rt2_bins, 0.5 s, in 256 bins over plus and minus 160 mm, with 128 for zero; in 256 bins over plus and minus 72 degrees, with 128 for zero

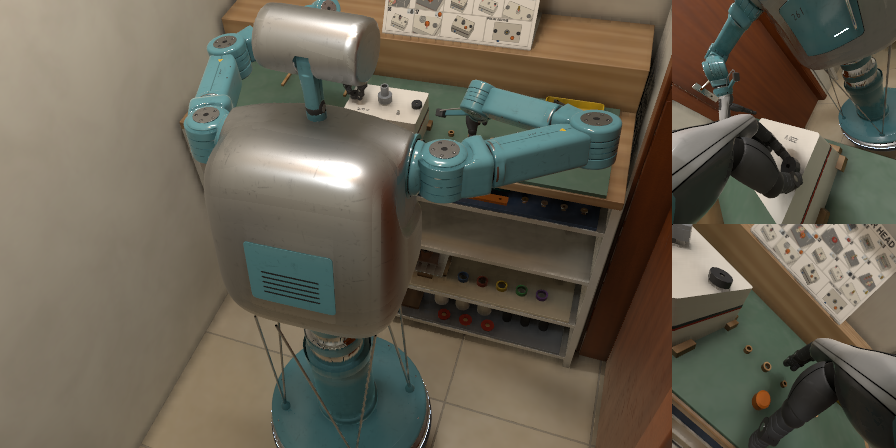R 494 -238 882, 0 0 -100, 100 0 0, 96, tips 15 -12 123, 21 102 125, 4 106 125. L 536 93 932, 1 -1 -100, 50 87 -1, 12, tips 17 -28 124, 15 -64 125, 7 -45 63. Base. Camera -765 -413 1984, 60 29 -74, 32 -94 -10

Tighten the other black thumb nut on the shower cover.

0 128 128 128 128 128 128 0 128 128 128 128 128 128 128 128 128 128 128 128 128 128 128 212 128 141 131 126 117 130 128 128 128 128 128 128
